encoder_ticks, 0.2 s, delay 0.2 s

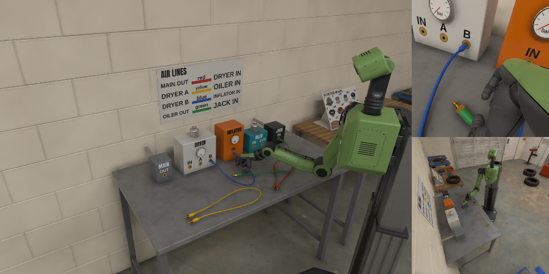R joints 13 6 93 -59 42, 602 -195 31, 28 30 -91, 83 -55 7, 15, tips 17 25 107, 17 68 108, 6 43 74, -10 41 66. Torso joints 778. Base. Camera 228 1229 986, 34 -83 -45, -93 -38 0
2191,2119,3105,1376,2528,15,17,25,107,17,68,108,6,43,74,-10,41,66,778,0,0,2048

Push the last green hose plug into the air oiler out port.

2195,2108,3091,1383,2519,15,17,25,106,17,68,108,6,43,74,-10,41,66,778,0,0,2048
